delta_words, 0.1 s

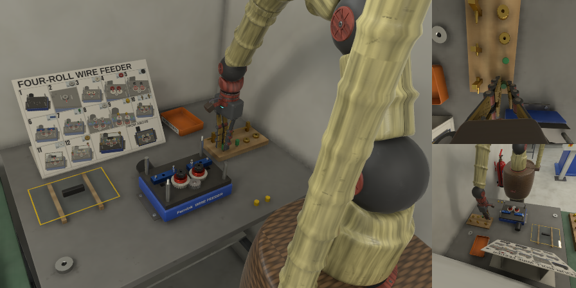R 84 674 981, 0 100 0, 65 0 -76, 13. Base. Camera 726, 5 57 82, 100 -8 0

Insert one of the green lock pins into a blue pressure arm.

R up 3 tipaway 0 close 5 B500500500
